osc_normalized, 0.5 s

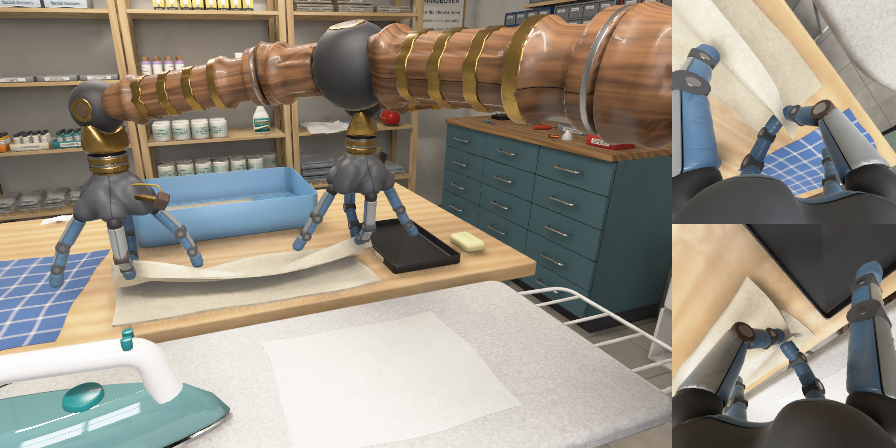R 732 312 74, 4 1 -100, -100 0 -4, 0, tips 0 -12 175, 124 0 174, -1 7 172, -127 0 173. L 740 747 74, 1 0 -100, -100 0 -1, 1, tips 0 10 176, 115 0 177, 3 -11 175, -116 0 177. Camera -67 622 424, 89 -29 -35, -32 -95 -2

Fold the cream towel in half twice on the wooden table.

[-0.110, -0.002, -0.065, -0.015, 0.044, 0.000, 1.00, 0.000, 0.000, 0.000, 0.000, 0.000, 0.000, 0.000, 0.000, 0.000, 0.000, 0.000, 0.000, -0.109, 0.000, -0.062, -0.002, 0.009, 0.000, 1.00, 0.000, 0.000, 0.000, 0.000, 0.000, 0.000, 0.000, 0.000, 0.000, 0.000, 0.000, 0.000]
